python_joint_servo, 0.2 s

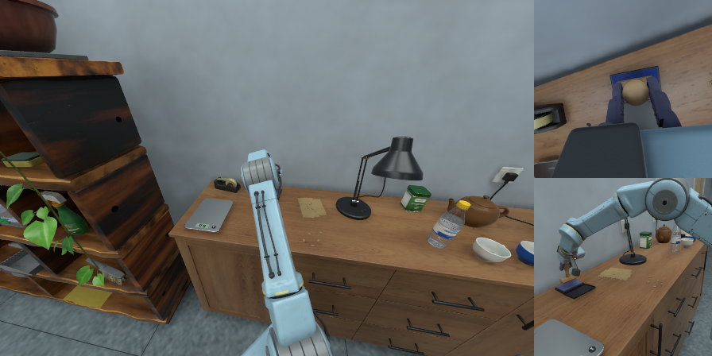R joints 23 50 -19 67 -10 35 17, 661 -441 922, 33 -50 -80, -83 -55 0, 30. Torso joints 432. Base. Camera 9 127 1443, 65 -55 -52, -64 -77 0
arm.servo_j([0.408, 0.870, -0.326, 1.175, -0.182, 0.608, 0.304])
arm.gripper.move(0.030)
torso.move(0.432)
base.move(0.000, 0.000, 0.000)

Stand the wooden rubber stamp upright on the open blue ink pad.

arm.servo_j([0.403, 0.882, -0.328, 1.193, -0.175, 0.578, 0.321])
arm.gripper.move(0.016)
